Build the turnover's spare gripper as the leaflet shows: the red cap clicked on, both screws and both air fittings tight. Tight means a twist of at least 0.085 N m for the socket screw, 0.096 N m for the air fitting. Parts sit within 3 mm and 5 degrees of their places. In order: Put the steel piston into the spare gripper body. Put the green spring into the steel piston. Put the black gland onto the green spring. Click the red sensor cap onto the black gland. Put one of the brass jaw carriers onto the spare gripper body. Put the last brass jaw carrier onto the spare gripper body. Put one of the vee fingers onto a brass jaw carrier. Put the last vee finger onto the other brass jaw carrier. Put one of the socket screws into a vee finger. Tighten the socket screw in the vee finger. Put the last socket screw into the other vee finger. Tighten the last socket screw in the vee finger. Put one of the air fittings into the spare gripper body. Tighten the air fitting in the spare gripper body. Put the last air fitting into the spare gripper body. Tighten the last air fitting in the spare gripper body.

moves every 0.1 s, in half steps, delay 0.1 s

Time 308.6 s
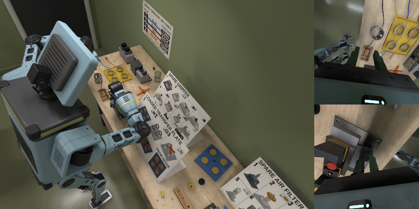C552 R452785458500600500448500415014e489745393 L401753516500600500586500551041e324705520

R500500500500522500500
hold
hold
R500500500500500500510
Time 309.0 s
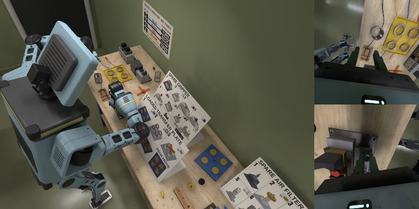C552 R452785458500600500439500420014e488746393 L401753516500600500586500551041e324705520

hold
hold
hold
R500500500500492500500
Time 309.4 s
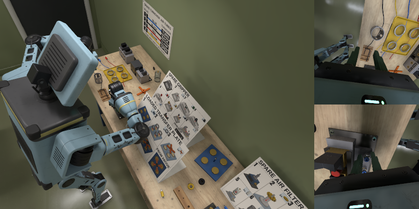C552 R452785458500600500439500421024e488746393 L401753516500600500586500551041e324705520

R500500500500452500500
R500500500500408500500
R500498500500388500500
R500500500500386500500
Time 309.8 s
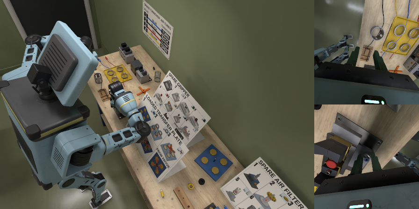C552 R452785458500600500493500400024e491742393 L401753516500600500586500551041e324705520

R501500498501386498500
R501500498501384498500
R500500500500384500500
R499500502500384500500
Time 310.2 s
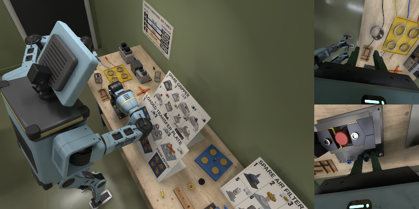C552 R452785458500600500572500430024e493736394 L401753516500600500586500551041e324705520

R500498500500386500500
R500498500500386500500
R500500500500384500500
R500500500501384498500
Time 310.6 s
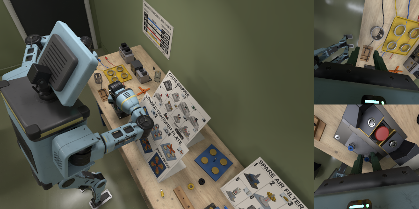C552 R452785458500600500600500499024e494732394 L401753516500600500586500551041e324705520

R500500500501386498500
R500500500498386499500
R500500500498384499500
R500500500500386500500
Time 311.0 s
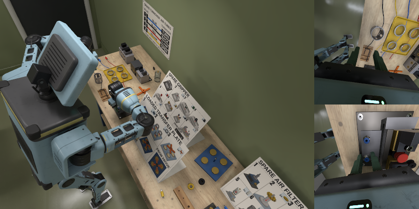C552 R452785458500600500565500576024e495728395 L401753516500600500586500551041e324705520

R500500500500384500500
R500500500500384500500
R500498500500386500500
R500500500500384500500
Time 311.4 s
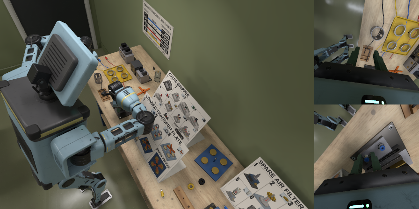C552 R452785458500600500474500596024e496723396 L401753516500600500586500551041e324705520

R502500501500384500500
R500500500500384500500
R500500500500384500500
R500500500500394497500
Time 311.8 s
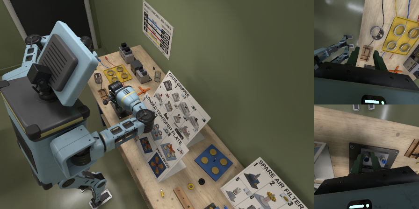C552 R452785458500600500409500542024e496720396 L401753516500600500586500551041e324705520

R500500500500432497500
R500500500500476500500
R500500500
hold
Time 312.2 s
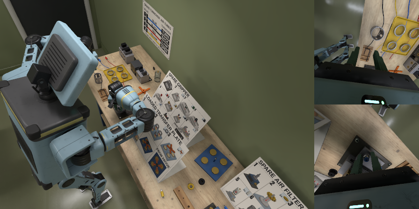C552 R452785458500600500401500512024e496719396 L401753516500600500586500551041e324705520

R500500500500500500475
hold
hold
R500500500
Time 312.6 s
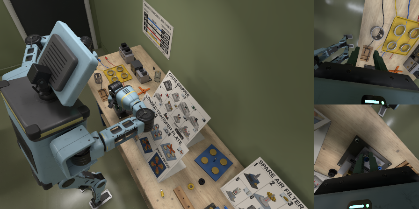C552 R452785458500600500401500512015e496719397 L401753516500600500586500551041e324705520

R500500500500508500500
R500500500500548500500
R500500500500592500500
R500500500499612502500
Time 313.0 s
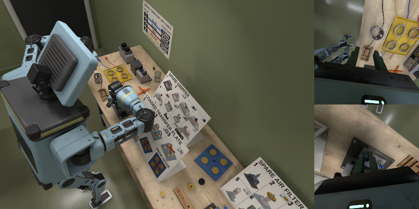C552 R452785458500600500407500537014e496720396 L401753516500600500586500551041e324705520

R500500500500614503500
R500500500502614501500
R500500500500616500500
R500500500502616501500
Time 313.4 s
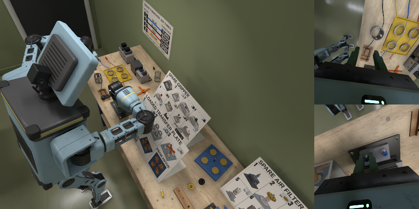C552 R452785458500600500468500595014e496723396 L401753516500600500586500551041e324705520

R500500500502616501500
R500500500500616500500
R500500500500614500500
R500500500502616501500
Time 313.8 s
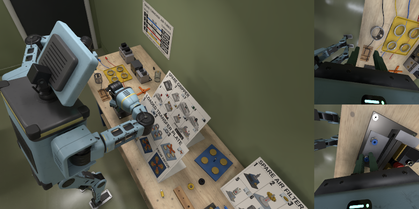C552 R452785458500600500561500579014e495727395 L401753516500600500586500551041e324705520

R500500500502614501500
R500500500502614501500
R500500500502616501500
R500500500502616501500e497514498
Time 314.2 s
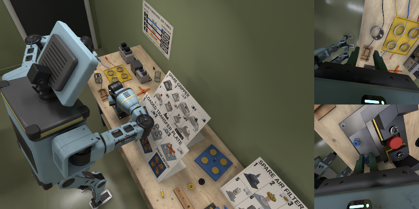C552 R452785458500600500600500505014e495731394 L401753516500600500586500551041e324705520

R500500500499616502500
R500500500499614502500
R500500500502616501500
R500500500500616500500
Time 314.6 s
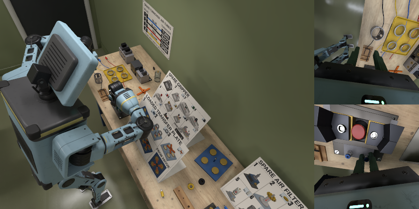C552 R452785458500600500575500434014e494734394 L401753516500600500586500551041e324705520

R500500500500616500500
R500500500502616501500
R500500500500616503500
R500500500500616503500
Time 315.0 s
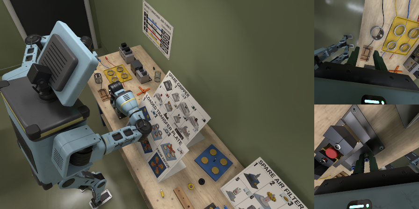C552 R452785458500600500497500400014e492740394 L401753516500600500586500551041e324705520

R500500500500606500500
R500500500500568500500
hold
hold
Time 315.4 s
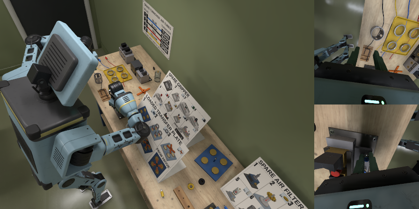C552 R452785458500600500439500420014e489745393 L401753516500600500586500551041e324705520

hold
R500500500500500500510
hold
hold
hold
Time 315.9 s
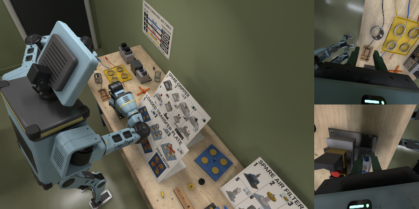C552 R452785458500600500439500421024e489745393 L401753516500600500586500551041e324705520

R500500500500474500500
R500500500500430500500
R500500500500400500500
R500498500500392500500
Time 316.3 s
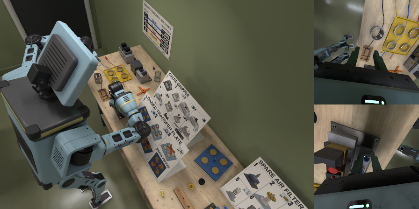C552 R452785458500600500461500408024e490743393 L401753516500600500586500551041e324705520

R500500500500390500500
R500500500500390500500
R500500500500388500500
R500500500501388498500
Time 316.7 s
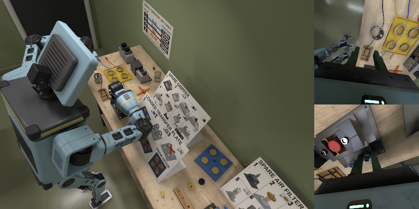C552 R452785458500600500541500409024e493737394 L401753516500600500586500551041e324705520

R500500500501390498500
R500498500500390500500
R500498500500388500500
R500500500500388500500
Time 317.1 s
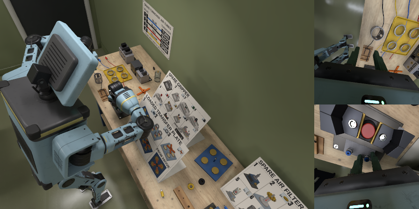C552 R452785458500600500598500480024e495731395 L401753516500600500586500551041e324705520

R500500500500390500500
R500500500500390500500
R500500500500390500500
R500500500500388500500
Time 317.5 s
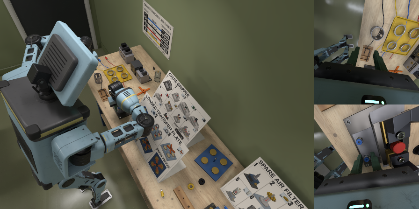C552 R452785458500600500581500559024e496727395 L401753516500600500586500551041e324705520

R502500501501390498500
R500500500500390500500
R500500500500388500500
R500500500500390500500
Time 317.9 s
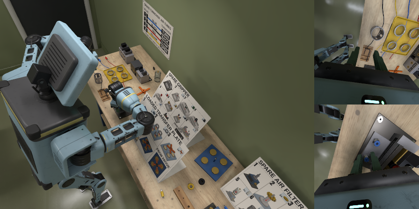C552 R452785458500600500520500598024e496724396 L401753516500600500586500551041e324705520

R500500500500416500500
R500498500500460500500
hold
hold
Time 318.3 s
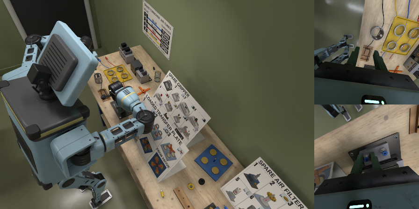C552 R452785458500600500461500592024e496722396 L401753516500600500586500551041e324705520

R500500500500500500475
hold
hold
hold
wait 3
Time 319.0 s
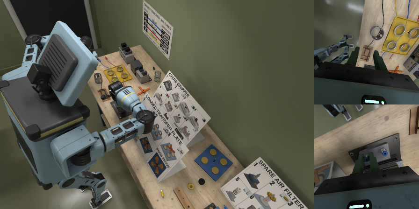C552 R452785458500600500461500592015e496722396 L401753516500600500586500551041e324705520

hold
R500502500500508500500
R500502500500548500500
R500502500500590500500
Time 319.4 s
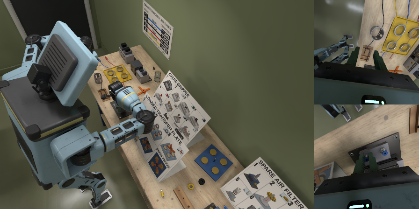C552 R452785458500600500476500597014e496723396 L401753516500600500586500551041e324705520

R500502500500608500500
R500502500500612500500
R500502500500614500500
R500502500500614500500
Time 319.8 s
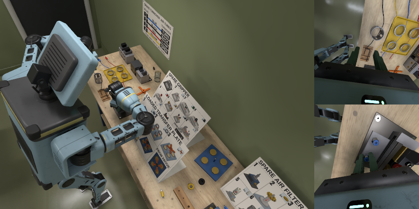C552 R452785458500600500555500584014e496726395 L401753516500600500586500551041e324705520

R500502500502614501500
R500502500502612501500
R500502500499612502500
R500502500499612502500
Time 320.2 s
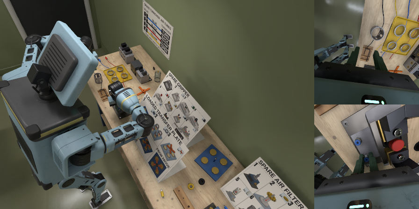C552 R452785458500600500599500514014e495730395 L401753516500600500586500551041e324705520

R500502500502612501500
R500502500502612501500
R500502500500614500500
R500502500499614502500
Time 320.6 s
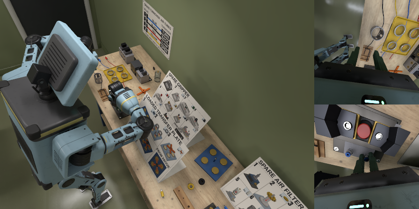C552 R452785458501600500575500434014e494735394 L401753516500600500586500551041e324705520

R500502500500612503500
R500502500500612500500
R500502500500612500500
R500502500502606501500
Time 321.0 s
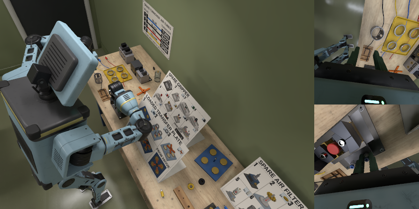C552 R452785458501600500501500400014e491740393 L401753516500600500586500551041e324705520

R500502500502566501500
R500500500500524500500
hold
hold
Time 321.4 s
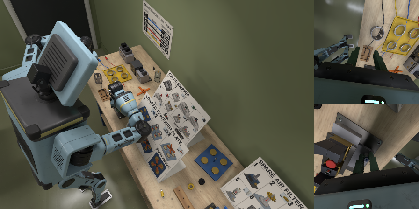C552 R452785458500600500472500404016e491742393 L401753516500600500586500551041e324705520

R500500500500502500510
hold
hold
hold
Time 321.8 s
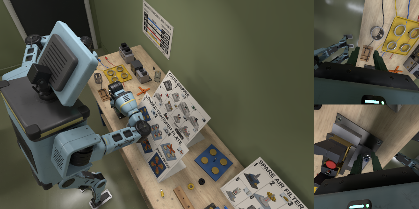C552 R452785458500600500472500404026e491742393 L401753516500600500586500551041e324705520

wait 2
R500478500
R500454497e515460509
R505432484e534426501
R512422464e545416484
